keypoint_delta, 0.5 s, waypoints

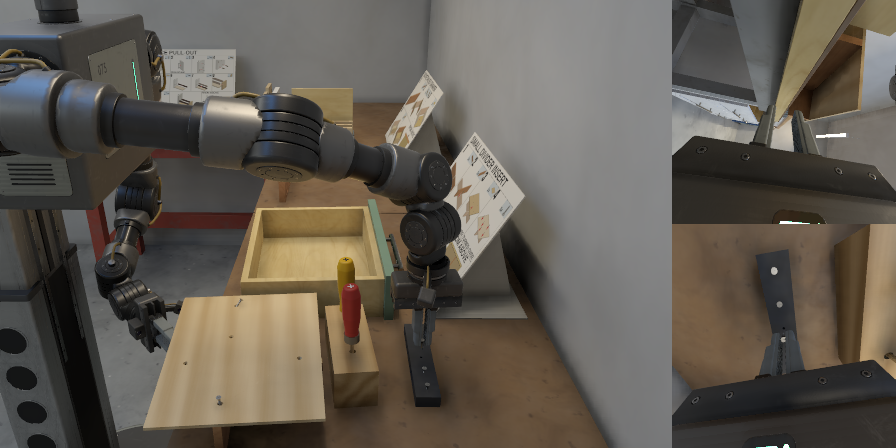R 148 586 796, 0 100 0, -100 0 -7, 6. L -318 680 903, 66 0 -75, 0 -100 0, 24. Base. Camera 1469, 0 42 91, 100 0 0

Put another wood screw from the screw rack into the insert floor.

R445350471501499490514500487 L500500500
